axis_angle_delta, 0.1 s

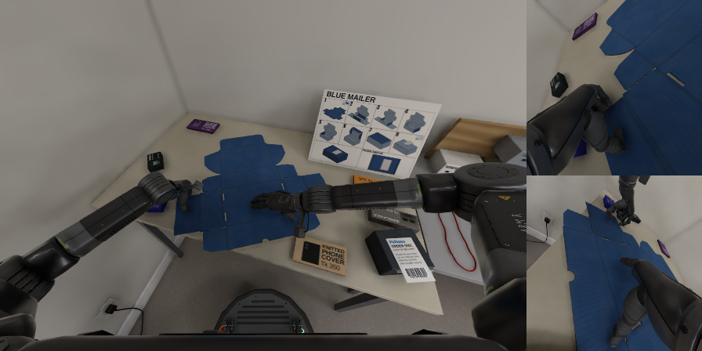R 391 -38 811, 5 9 -99, 45 89 11, 96, tips -10 -20 114, 25 133 108, 4 140 114, -15 134 108, -31 110 98. L 462 284 799, -10 -2 -99, -98 -14 10, 28, tips 16 -17 107, 16 -77 108, 6 -44 74, -10 -40 66, -21 -39 60. Base. Head 0 49. Camera 79 0 1410, 64 0 -76, 0 -100 0

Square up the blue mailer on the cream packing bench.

right position: 0.0 0.0 -0.1; rotation: 0.97 0.16 0.21 0.4; gripper: 9.6; thumb: 0.2 0.3 0.2; index: 0.0 0.1 -0.2; middle: 0.0 0.0 0.0; ring: 0.0 0.0 0.0; little: 0.0 0.1 0.0
left position: -0.7 0.2 -0.2; rotation: -0.05 0.61 0.79 0.8; thumb: 0.0 0.0 0.0; index: 0.0 0.1 0.0; middle: 0.0 0.0 0.0; ring: 0.0 0.0 0.0; little: 0.0 0.0 0.0
head: 0.1 0.0
